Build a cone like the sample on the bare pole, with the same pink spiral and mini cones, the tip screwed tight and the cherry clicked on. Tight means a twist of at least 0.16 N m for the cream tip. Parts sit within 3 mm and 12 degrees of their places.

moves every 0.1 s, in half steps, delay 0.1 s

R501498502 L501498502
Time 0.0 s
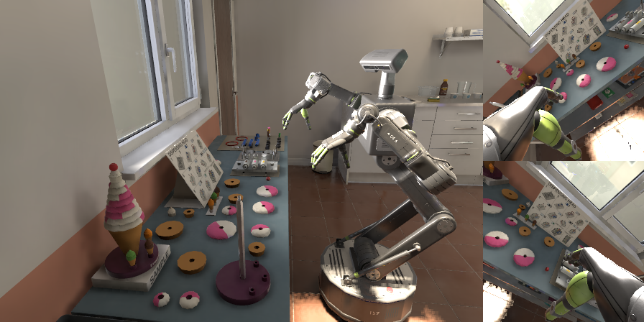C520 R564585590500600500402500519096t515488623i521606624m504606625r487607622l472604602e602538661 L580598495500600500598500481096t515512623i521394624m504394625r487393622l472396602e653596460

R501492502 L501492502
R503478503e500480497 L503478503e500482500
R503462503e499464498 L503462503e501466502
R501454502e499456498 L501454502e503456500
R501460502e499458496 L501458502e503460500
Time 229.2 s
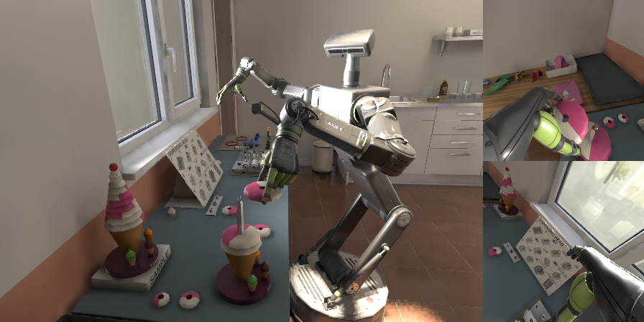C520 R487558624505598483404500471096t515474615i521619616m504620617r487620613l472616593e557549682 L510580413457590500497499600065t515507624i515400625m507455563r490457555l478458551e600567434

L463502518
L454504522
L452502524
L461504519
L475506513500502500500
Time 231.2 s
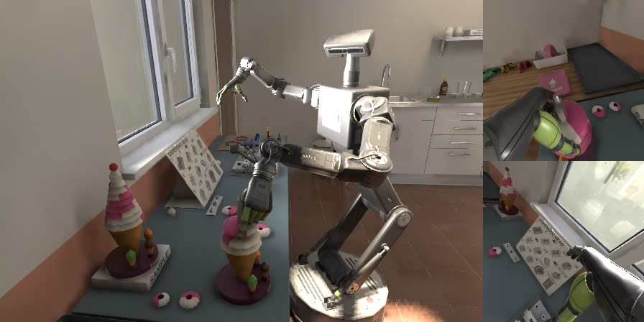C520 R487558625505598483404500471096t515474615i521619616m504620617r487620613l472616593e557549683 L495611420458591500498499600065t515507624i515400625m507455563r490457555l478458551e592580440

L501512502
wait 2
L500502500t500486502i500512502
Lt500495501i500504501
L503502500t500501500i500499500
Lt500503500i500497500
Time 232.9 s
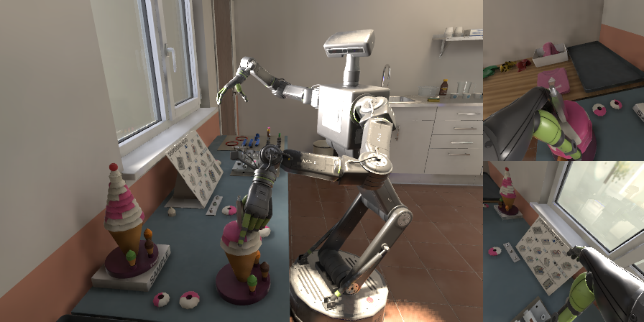C520 R487558625505598483404500471096t515474615i521619616m504620617r487620613l472616593e557549683 L495614420458591500498499600071t515512623i515395624m507457573r490459564l478460558e592580440

Rt500501501i500499501m500499501 Ll501500501
Rt500503502i498496503m500485502r500491503l500499501
Rt501507505i496492506m500447493r500457503l501479512 Lr500501501l500500501
Rt501511506i495489506m501432471r501428478l504443508
Rt502510506i496490505m502447457r502436453l507428480
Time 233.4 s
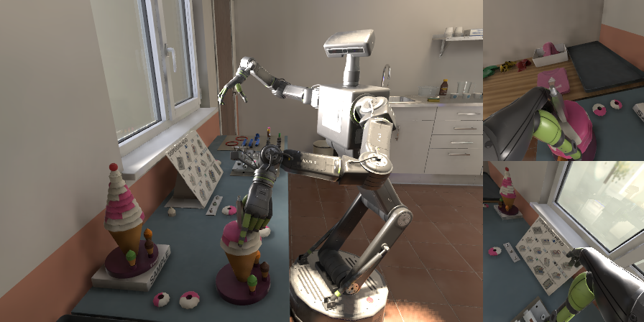C520 R487558625505598483404500471096t516479619i518614620m504581616r488590618l473602603e557549683 L496614420458591500498499600072t515512623i515394624m507457574r490460566l478460559e592580440

Rl505450455
Rt499503501m501495488r501493475l503482464
Rm501499495r501499495l500499481
Rr501500498
Rr500500498
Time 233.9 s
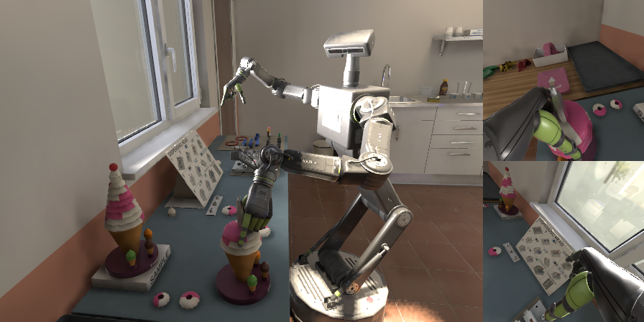C520 R487558625505598483404500471072t515488623i515606624m506544575r490540570l478539561e557549683 L496614420458591500498499600072t515512623i515394624m507457574r490460566l478460559e592580440

Rr500500498l501500499
Rr500500498
R501502502t500502501i500499501r500500498 L504494502
R497508505 L508486501
R487518513500504500500 L516474500
R478532523497512500500 L524458501499504498500
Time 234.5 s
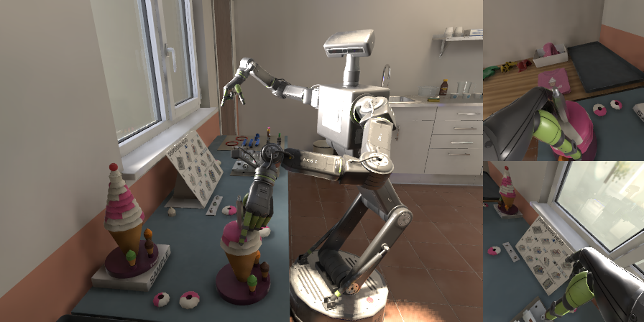C520 R486560625505598484404500471070t515489623i515603625m507544575r490540566l479539560e558550683 L497612420458591500498499600072t515512623i515394624m507457574r490460566l478460559e593580440

R470550533494524499500 L530450502499510498500
R462566542493538498500 L531450503500520497500
R458574547492548499500 L535450505498532494500
R457580551490552500500 L541442505498542494500e555458473
R458584553491552502500 L548438508498550491500
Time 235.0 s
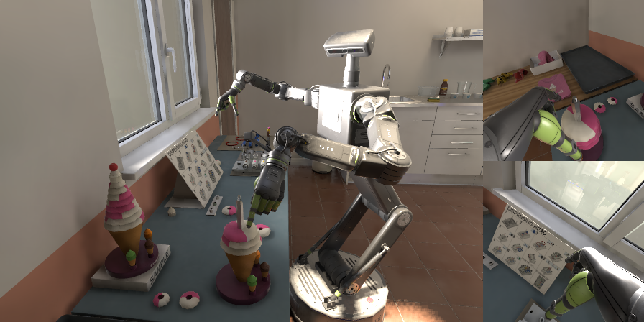C520 R475579637499597476400501508069t515489624i515603625m507544575r490540566l479539560e562554685 L506598421462592508521500598072t515512623i515394624m507457574r490460566l478460559e605572433

R461584553491552502500 L551432512497556490500
R463584553490554503500 L549432522497558490500
R466586556491554505500 L543432530496556493500
R470586555493554504500 L533436543495554494500
R476590556493554504500 L523440556494556492500
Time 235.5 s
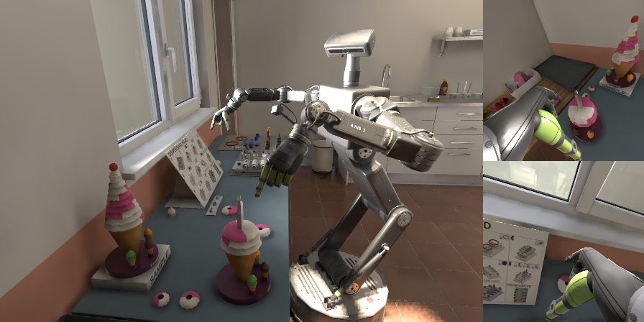C520 R464603652483595472416501555069t515489624i515603625m507544575r490540566l479539560e562559685 L518580429478596520568500574072t515512623i515394624m507457574r490460566l478460559e617562430

R483590555492554506500 L517442561492558494500
R492592556494554508500e488518492 L513442567492558494500
R502592553494552508500 L514444564491554495500
R514590548495552507500 L511448558492550496500
R517586540497546505500 L512452550495542497500
